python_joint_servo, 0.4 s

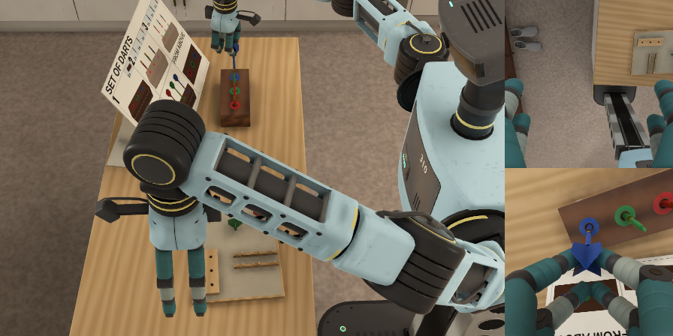R joints 89 74 -94 61 -89 84 94, 466 -599 150, 2 -3 -100, 31 95 -2, 5, tips 18 -12 131, 19 9 131, -19 8 131, -19 -5 131. L joints 144 23 -128 47 -47 115 -74, 502 267 526, 0 0 -100, 0 -100 0, 112, tips 19 66 131, 19 -66 131, -19 -66 131, -19 66 131. Torso joints 731. Base. Camera 423 666 1194, -1 -63 -78, -100 3 -1
right.servo_j([1.553, 1.295, -1.642, 1.056, -1.555, 1.464, 1.646])
right.gripper.move(0.005)
right.move_thumb(0.018, -0.012, 0.131)
right.move_index(0.019, 0.009, 0.131)
right.move_middle(-0.019, 0.008, 0.131)
right.move_ring(-0.019, -0.005, 0.131)
left.servo_j([2.514, 0.408, -2.235, 0.818, -0.820, 2.012, -1.284])
left.gripper.move(0.112)
left.move_thumb(0.019, 0.066, 0.131)
left.move_index(0.019, -0.066, 0.131)
left.move_middle(-0.019, -0.066, 0.131)
left.move_ring(-0.019, 0.066, 0.131)
torso.move(0.731)
base.move(0.000, 0.000, 0.000)

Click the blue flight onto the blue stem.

right.servo_j([1.552, 1.299, -1.641, 1.055, -1.555, 1.463, 1.641])
right.gripper.move(0.006)
right.move_thumb(0.018, -0.013, 0.131)
right.move_index(0.019, 0.010, 0.131)
right.move_middle(-0.019, 0.009, 0.131)
right.move_ring(-0.019, -0.006, 0.131)
